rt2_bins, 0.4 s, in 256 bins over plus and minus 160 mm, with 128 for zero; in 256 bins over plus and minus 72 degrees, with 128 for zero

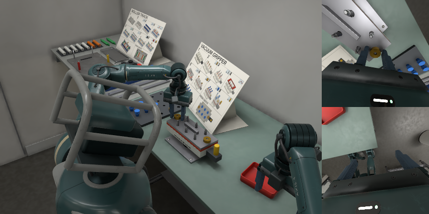R 375 -282 200, 0 0 -100, 0 -100 0, 110. L 491 288 97, 1 0 -100, -52 86 0, 38. Base. Camera -160 -534 821, 48 69 -54, 82 -57 -1

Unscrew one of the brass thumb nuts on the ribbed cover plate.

0 128 128 128 128 128 128 0 128 128 127 128 128 43 167 128 128 128
